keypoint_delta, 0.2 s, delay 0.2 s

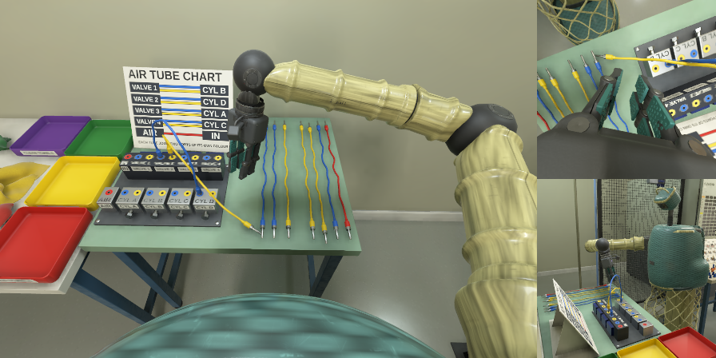R -69 462 442, -17 96 -22, -79 0 62, 25. Camera 1455, 0 76 65, 100 0 0

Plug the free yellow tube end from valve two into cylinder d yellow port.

R500513492518494488506495466
